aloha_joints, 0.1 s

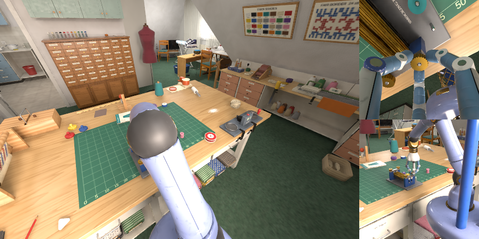R joints -26 22 -34 107 15 55 139, 487 -13 106, 0 0 -100, -89 -45 0, 23, tips 0 -19 148, 17 10 147, -18 10 148. Torso joints 530. Camera 14 106 689, 68 -42 -60, -52 -85 0
[-0.459, 0.381, -0.599, 1.866, 0.259, 0.969, 2.420, 0.16, 0.000, -0.019, 0.148, 0.017, 0.010, 0.147, -0.018, 0.010, 0.148, 0.530]

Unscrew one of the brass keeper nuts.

[-0.459, 0.382, -0.599, 1.867, 0.259, 0.968, 2.419, 0.04, 0.000, -0.008, 0.143, 0.006, 0.003, 0.142, -0.004, 0.002, 0.141, 0.530]
